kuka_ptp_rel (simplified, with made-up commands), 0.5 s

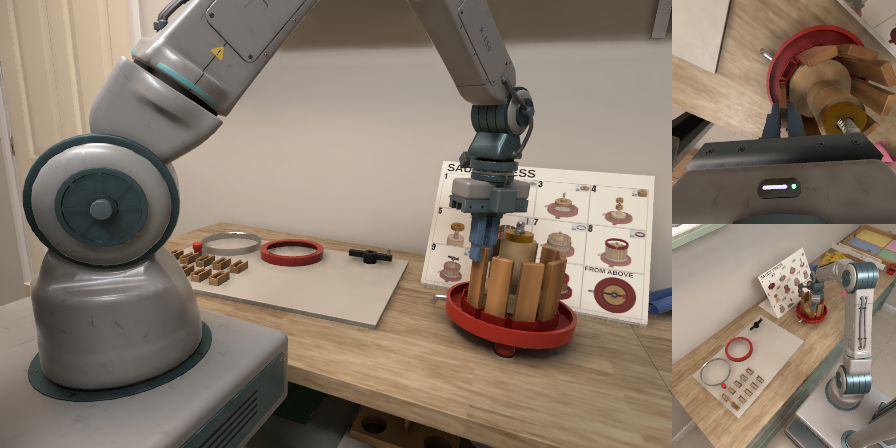R joints 45 32 10 100 -7 49 -69, 476 -310 146, 0 1 -100, 61 -80 -1, 9. Torso joints 580. Base. Camera -193 -337 344, 89 38 -24, 41 -91 4

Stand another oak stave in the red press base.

PTP_REL {A1 -0.25, A2 0.93, A3 -0.17, A4 0.40, A5 -0.22, A6 -1.32, A7 0.28}
GRIP(0.1)
